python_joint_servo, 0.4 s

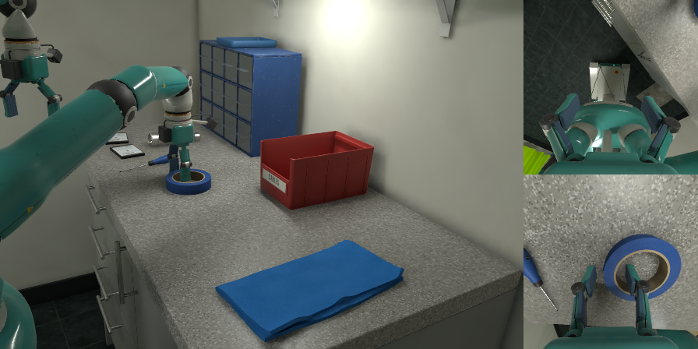R joints -1 64 34 -20 83 41, 664 -226 21, 0 0 -100, -60 -80 0, 48. L joints -37 30 83 -16 80 42, 440 -3 192, 0 0 -100, 0 -100 0, 96. Torso joints 537. Camera -321 -706 454, 90 24 -37, 27 -96 4
right.servo_j([-0.018, 1.114, 0.598, -0.357, 1.446, 0.712])
right.gripper.move(0.048)
left.servo_j([-0.642, 0.519, 1.457, -0.283, 1.389, 0.725])
left.gripper.move(0.096)
torso.move(0.537)

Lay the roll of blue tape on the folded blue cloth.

right.servo_j([-0.018, 1.117, 0.590, -0.356, 1.452, 0.711])
right.gripper.move(0.005)
